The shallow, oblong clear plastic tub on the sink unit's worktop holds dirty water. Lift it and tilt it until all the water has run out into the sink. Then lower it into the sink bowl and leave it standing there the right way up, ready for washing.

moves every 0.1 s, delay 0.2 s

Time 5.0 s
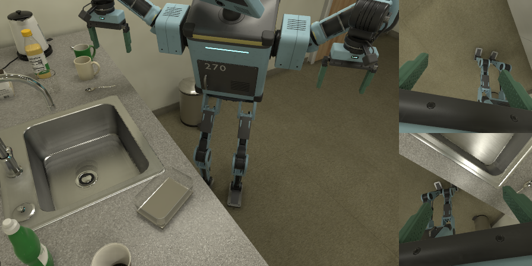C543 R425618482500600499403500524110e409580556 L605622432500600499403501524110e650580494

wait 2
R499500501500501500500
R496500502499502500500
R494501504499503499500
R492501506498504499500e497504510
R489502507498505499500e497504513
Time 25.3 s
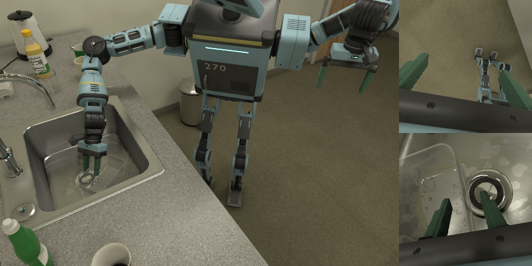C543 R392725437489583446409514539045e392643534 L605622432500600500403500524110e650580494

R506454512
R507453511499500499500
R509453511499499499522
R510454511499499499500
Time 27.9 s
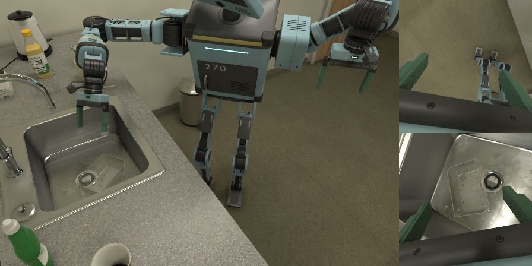C543 R401680448491582444409516538110e389632555 L605622432500600500403500524110e650580494

done
